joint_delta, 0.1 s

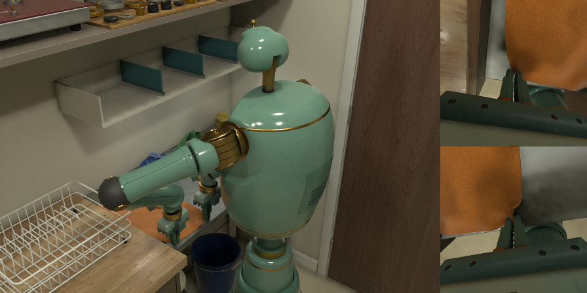R joints 38 4 -85 102 72 -117 -51, 244 69 875, 4 7 -100, 0 -100 -7, 4. L joints 72 60 -124 130 60 -67 -74, 245 244 875, 4 -7 -100, 0 -100 7, 5. Torso joints 437. Base. Camera -634 1103 1919, 54 -69 -48, -79 -61 -1

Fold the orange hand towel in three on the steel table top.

R501500500501503498502501 L502501500501504500499502
